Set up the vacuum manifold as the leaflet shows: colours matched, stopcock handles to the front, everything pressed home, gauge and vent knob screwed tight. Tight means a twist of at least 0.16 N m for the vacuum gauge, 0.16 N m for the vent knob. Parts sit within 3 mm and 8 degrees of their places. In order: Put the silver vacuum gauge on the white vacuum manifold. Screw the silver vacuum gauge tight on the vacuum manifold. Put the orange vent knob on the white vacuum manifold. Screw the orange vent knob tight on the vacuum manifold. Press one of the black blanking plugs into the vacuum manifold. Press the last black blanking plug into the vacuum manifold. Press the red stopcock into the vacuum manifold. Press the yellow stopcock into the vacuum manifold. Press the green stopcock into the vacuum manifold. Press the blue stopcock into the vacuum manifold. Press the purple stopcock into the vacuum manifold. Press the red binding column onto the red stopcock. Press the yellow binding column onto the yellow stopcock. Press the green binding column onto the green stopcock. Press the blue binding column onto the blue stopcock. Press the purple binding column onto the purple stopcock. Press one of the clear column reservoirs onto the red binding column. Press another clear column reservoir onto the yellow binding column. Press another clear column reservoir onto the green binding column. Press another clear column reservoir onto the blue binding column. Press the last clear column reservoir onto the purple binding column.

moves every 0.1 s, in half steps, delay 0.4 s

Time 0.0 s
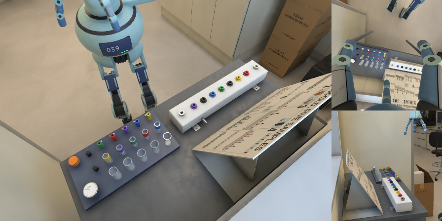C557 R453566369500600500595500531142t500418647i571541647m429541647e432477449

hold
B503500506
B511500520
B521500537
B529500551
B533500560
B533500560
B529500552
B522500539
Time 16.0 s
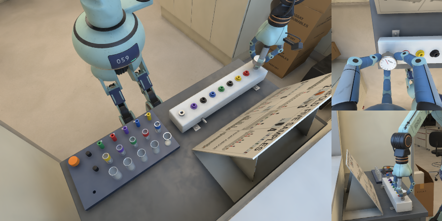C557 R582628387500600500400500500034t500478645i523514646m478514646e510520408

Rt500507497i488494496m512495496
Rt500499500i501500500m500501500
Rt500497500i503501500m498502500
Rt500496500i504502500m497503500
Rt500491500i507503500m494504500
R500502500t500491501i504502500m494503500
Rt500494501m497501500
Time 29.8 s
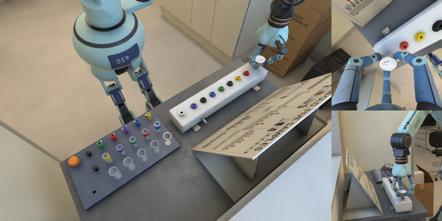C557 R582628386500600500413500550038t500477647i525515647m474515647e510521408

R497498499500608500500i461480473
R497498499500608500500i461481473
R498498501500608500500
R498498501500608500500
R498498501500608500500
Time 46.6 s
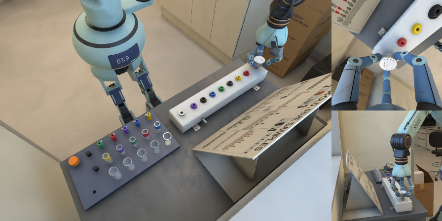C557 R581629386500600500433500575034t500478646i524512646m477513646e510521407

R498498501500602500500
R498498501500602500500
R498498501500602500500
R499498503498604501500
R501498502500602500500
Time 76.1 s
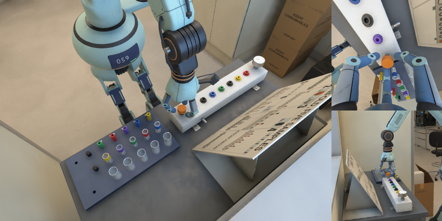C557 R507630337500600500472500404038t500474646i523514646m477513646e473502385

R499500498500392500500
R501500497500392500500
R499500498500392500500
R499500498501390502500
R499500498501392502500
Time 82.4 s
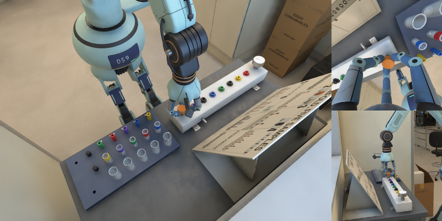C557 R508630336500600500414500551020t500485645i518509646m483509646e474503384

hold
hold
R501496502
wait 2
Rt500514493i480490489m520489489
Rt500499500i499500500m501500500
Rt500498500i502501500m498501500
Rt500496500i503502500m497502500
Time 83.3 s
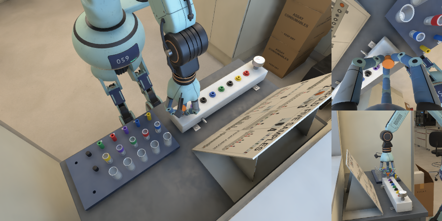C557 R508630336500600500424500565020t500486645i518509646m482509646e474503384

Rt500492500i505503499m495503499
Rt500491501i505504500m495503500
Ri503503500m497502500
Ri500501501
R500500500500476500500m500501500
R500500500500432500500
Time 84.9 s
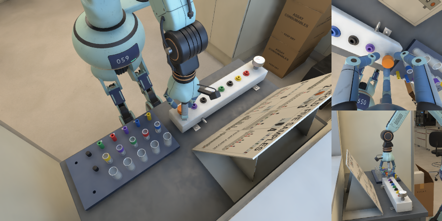C557 R508630337500600500421500438038t500474646i524514647m476513646e474502385

R497500499500394500500
R499500498501392502500
R499500498501392502500
R499500498500392500500
R497500499500392500500
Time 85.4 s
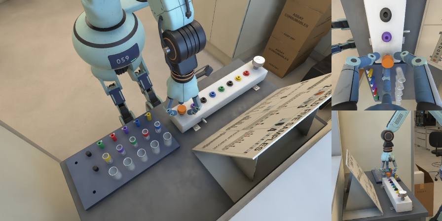C557 R507630338500600500513500401038t500474646i524514647m476513646e473502385

R499500498500392500500
R498500496500392500500
R500500496500392500500
R501500497500392500500
R502500499500392500500
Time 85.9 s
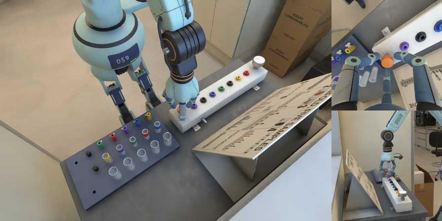C557 R507630337500600500592500461038t500474646i524514647m476513646e473502385

R502500499500392500500
R501500497498392501500
R503500496498392501500
R504500498500394500500
R503500501500392500500
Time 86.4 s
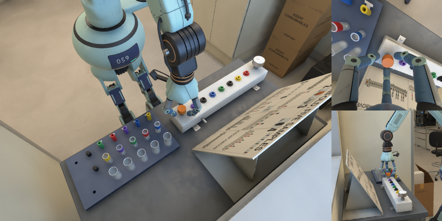C557 R507630336500600500581500559038t500474646i524514647m476513646e473503384

R503500501500392500500
R503500501500416500500
R500500500500462500500
R500500500500490500500
hold
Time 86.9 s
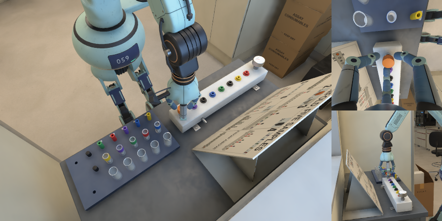C557 R507630336500600500490500599038t500474646i524514647m476513646e474503384

hold
hold
hold
R500502500
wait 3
Rt500505500i495497499m504498500
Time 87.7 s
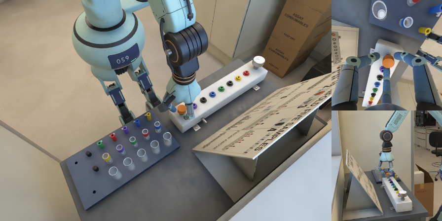C557 R508630336500600500463500593038t500474646i524514647m476513646e474503384

hold
Rt500505500i495497500
Rt500505500i496498500m504498500
Rt500505500i501500500m504498500
Rt500505500m504498500
Rt500505500m499500500
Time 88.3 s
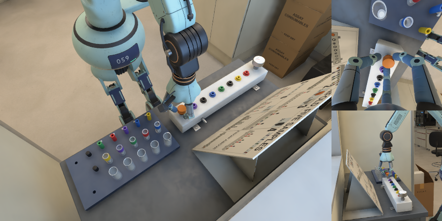C557 R508630336500600500463500593030t500478646i520512646m479512646e474503384

R499500498t500505498i492496497m507496497
Rt500516491i477487488m522487487
Rt500525484i467481477m533481476
R498500501500524500500t500520488i473485483m528484481
R498500501500568500500t500519489
R497498499500598500500m527485482
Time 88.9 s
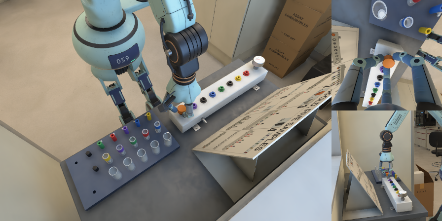C557 R508630336500600500463500593025t500484647i520512646m482511647e474503384

R497498499500606500500t500520488i471485482m528484481
R498500501500608500500t500523485i468484478m531482477
R498498501500608500500t500526483i465482474m534480473
R499498503500610500500t500527481i463482472m535480471
R499498503500608500500t500527482
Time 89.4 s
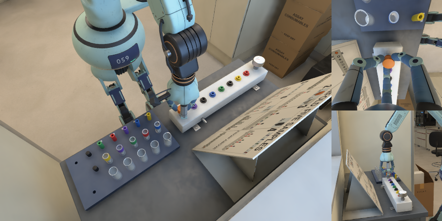C557 R507630336500600500507500600021t500485646i519510646m483510646e474503384

R499498503500608500500
R502498504500606500500
R502498504500608500500
R504498503500608500500
R504498503500610500500i463484473m534479472
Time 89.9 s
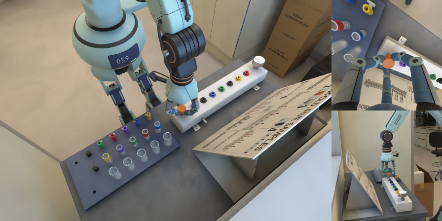C557 R506630336500600500590500544020t500486645i519509646m484510646e473503384

R505498502500608500500
R505498502500608500500
R504498500500608500500
R506498499500608500500
R505498497500608500500
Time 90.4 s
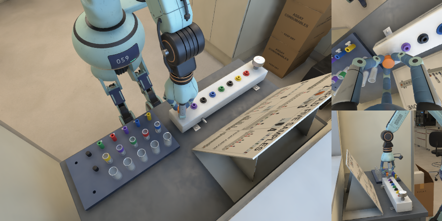C557 R506630337500600500584500446020t500486645i519509646m484509646e473503384

R505498497499608498500
R505498497497608499500
R505498496500608500500
R504498494500608500500
R502498495500608500500
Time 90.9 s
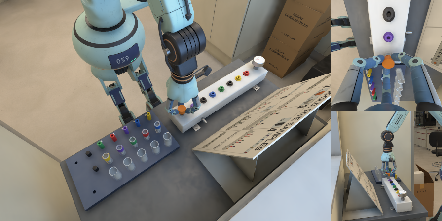C557 R507630338500600501497501400020t500485645i518509646m483509646e474503384

R502498495500610500500
R502498495500608500500m536481471
R500498496498608501500
R500498496498606501500
R498498496500608500500
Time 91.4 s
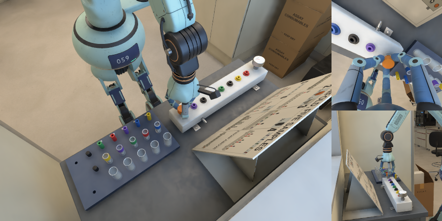C557 R508631337500600500412500452020t500486645i518510646m483508646e474503384

R498498496500584500500
R499498498500540500500
hold
Rt499521487i469487480m531484478
Rt499518489i472489483m527486482
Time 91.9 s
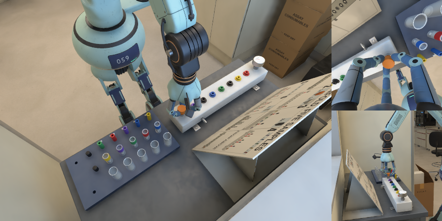C557 R508631336500600500414500551020t500486645i518510646m483509646e474503384

Rt500510495i485494493m515492492
Rt500501500i500499500m501500500
Rt500498500i502501500m499501500
Rt500496500i503502500m497502500
Rt500491500i505503500m495503500
Rt500490500i506504500m495504500
Ri502501500m497502500
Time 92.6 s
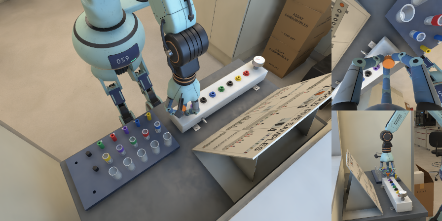C557 R508630336500600500424500565023t500484646i519511646m481510646e474503384

Rt500497500m499501500
R500500500500476500500
R501500502500432500500
R499500503500400500500
R499500503500392500500
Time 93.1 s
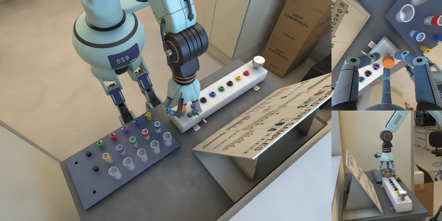C557 R508630336500600500424500565039t500473646i525514646m476513646e474503384

R499500503500392500500
R499500503500394500500
R499500503500392500500
R499500503500392500500
R498500501500392500500
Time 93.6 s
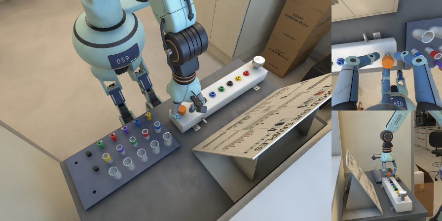C557 R508630337500600500400500495038t500473646i524513646m476513646e474503384

R498500501502392499500
R498500501502392499500
R496500500500394500500
R496500500500392500500
R497500499500392500500
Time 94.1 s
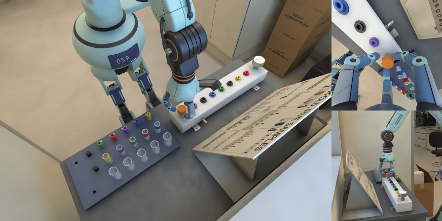C557 R507630337500600500453500412038t500473646i524513646m476513646e474503385

R499500498500390500500
R499500498500392500500
R499500498500392500500
R499500498500394500500
R500500496500392500500
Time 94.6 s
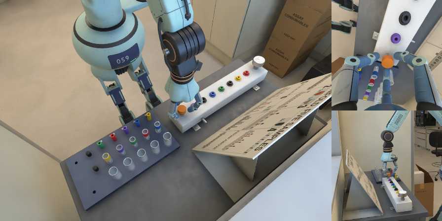C557 R507630337500600500552500415038t500473646i524513646m476513646e473503384

R500500496500392500500
R501500497500394500500
R502500499500392500500
R502500499498392501500
R502500499498392501500
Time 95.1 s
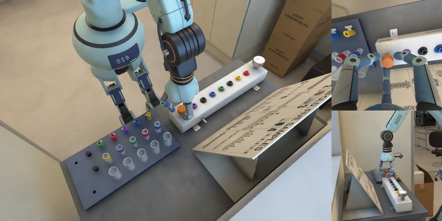C557 R506630337500600500600500501038t500473646i524513646m476513646e473503384

R502500499500394500500
R502500499500392500500
R502500499500392500500
R503500501500392500500
R503500501500416500500
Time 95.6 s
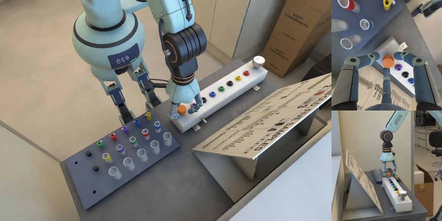C557 R507630336500600500550500587038t500473646i524513646m476513646e474503384

R502500499500462500500
R500500500
hold
hold
Rt500504500i496498500m504498500
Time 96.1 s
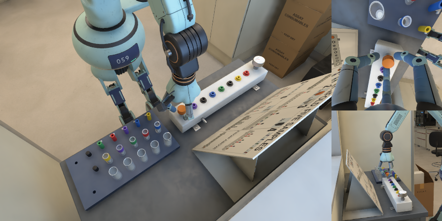C557 R507630336500600500464500593038t500473646i524513646m476513646e474503384

hold
Rm504498500
Rt500503500i496498500m504498500
Rt500503500m504498500
Rt500503501i500501500m504498500
Rt500503501i501501500m500501500
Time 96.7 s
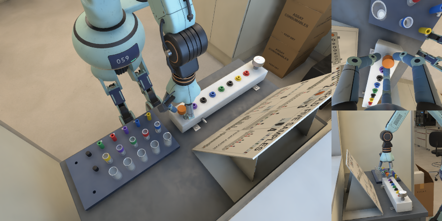C557 R507630336500600500463500593032t500477646i521512646m479512647e474503384

Rt500504501
Rt500505500
Rt500506500
Rt500506497i493496497m507496497
Rt500515492i481489491m519489490
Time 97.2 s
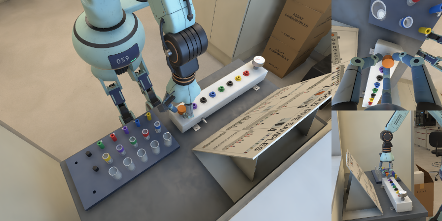C557 R507630336500600500463500593027t500481647i521512647m481511647e474503384

Rt500522486i473484483m528483482
Rt500524485i471484481m529483480
R500498500500522500500t500523486
R498498501500560500500t500525484i469483478m531482477
R498498501500586500500t500526483i467482476m533481475
R498498501500596500500t500528481i466482474m534480473
R498498501500596500500i465482473m534480472
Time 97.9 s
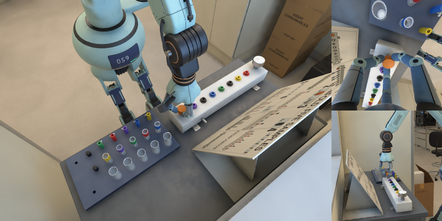C557 R508631336500600500465500594021t500486646i519510646m483510646e474503384

R498498501500594500500
R499498503500594500500
R499498503500594500500
R499498503500596500500
R502498504500596500500
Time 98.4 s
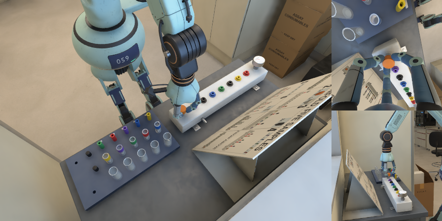C557 R507631336500600500546500589020t500486646i519509645m484510646e474503384

R502498504500596500500
R504498503500596500500
R504498503500594500500
R504498503500596500500
R504498500500596500500
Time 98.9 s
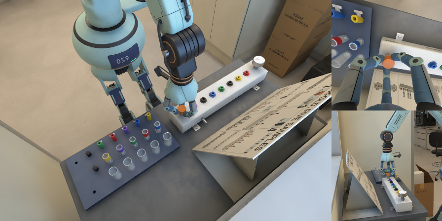C557 R506631336500600500598500519020t500486646i519509645m483509646e473503384

R504498500499596498500
R504498500499588498500
R504498500500578500500i463485474m532478473
R507498501500566500500i461488473m530476473
R509498500499554498500i459491473m527473474
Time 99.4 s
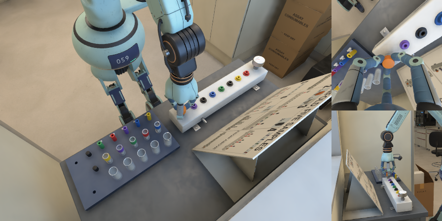C557 R506631337499600501575501434020t500485646i519508645m484510646e474503384

R509498500499542498500
R508498498497530499500
R508498498498518501500t501527482i458493473m525470474
R510496497500510500500
Rt501527482i456496473m524468473
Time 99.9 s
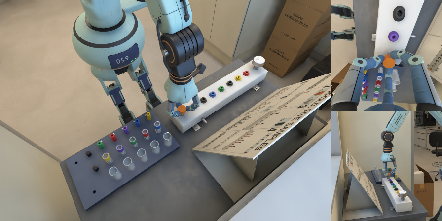C557 R506631338500600501522501402020t500486646i522504645m488514645e473503384

hold
Rt501527482i456497473m523466472
Rt502527482i456498473m523465472
Rt502527482
Rt502527482i455499472m523464471
Rt502527482i455500472m523463471
Rt501515492i472497487m516479486
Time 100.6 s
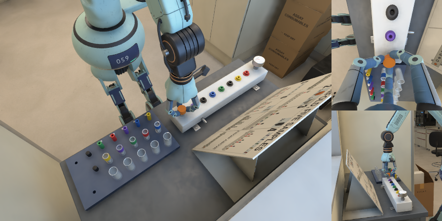C557 R506631338499600501512501401020t500486645i522503645m489514645e474503384

Rt500501500i500499500m501500500
Rt500498500i502501500m498501500
R508498498t500497500i503503500m497502500
Rt500491499i506507500m493501499
Rt500490499i502508501m492500500
Rt500491500i498506501m491498501
Rt500497501i497504501m495498501
R500496500i498502501
R500486500i499502500m500499500
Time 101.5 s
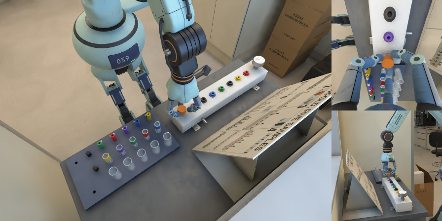C557 R507631337500600500510500401030t500480646i525505645m484517646e474503384

R500478500i499501500
R500474500
R500480500
R500490500
hold
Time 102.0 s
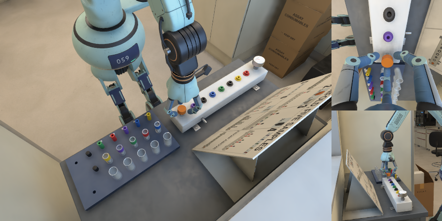C557 R507629337500600500510500401039t500473647i524513646m476514646e473502385

hold
R500490500t500505500i496498500m503498500
R496480500500496500500
R484480494500482500500t500505500i496498500m503498500
R471484487500470500500t500504500i496498500m503498500
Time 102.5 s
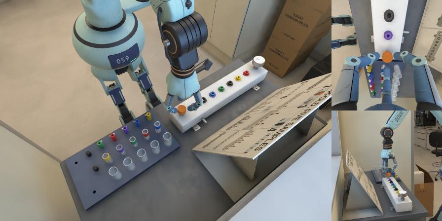C557 R507625337500600500510500401038t500473647i523513646m476514646e472500387

R460488482500466500500m503498500
R453494481500466500500t500503499i497498499m503498499
R444498476500466500500t500508497i491495496m509495496
R437502475500466500500t500499500i500500501m501499500
R433504473500466500500
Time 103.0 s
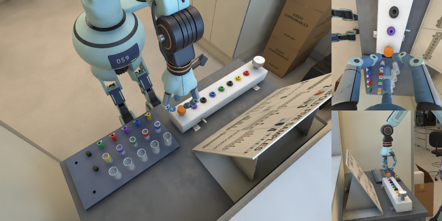C557 R504621336500600500523500403028t500479647i519511646m480512646e469498388

R430506472500464500500i504503502
R430508472499464503500
R430510472499466503500
R432510471500466500500
R432512471500464500500
